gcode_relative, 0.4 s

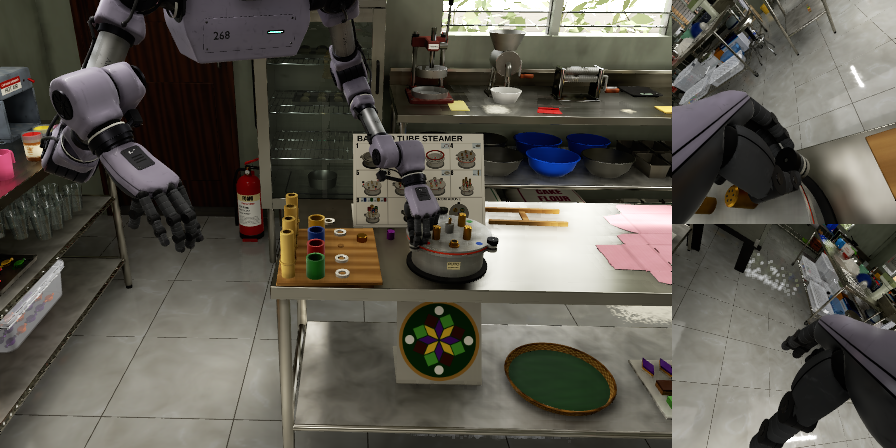R 481 -310 413, 0 0 -100, 82 57 0, 96, tips 15 -12 123, 26 105 124, 5 106 125, -16 106 122, -40 102 103. L 209 378 117, 0 1 -100, -98 20 1, 23, tips 14 -27 124, 22 -65 126, 5 -64 125, -12 -41 58, -27 -39 52. Base. Camera 1321 -464 806, -79 43 -43, 48 88 0

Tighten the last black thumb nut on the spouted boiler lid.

T2 G91 G1 X0.1 Y-1.0 Z-0.1 A0.0 B0.0 C-40.5 S8.2
T2 M100 (thumb) -0.2 0.6 0.3
T2 M100 (index) 0.0 -1.0 0.1
T2 M100 (middle) 0.0 -2.0 0.6
T2 M100 (ring) -0.1 -0.7 -1.3
T2 M100 (little) -0.2 -0.7 -1.0
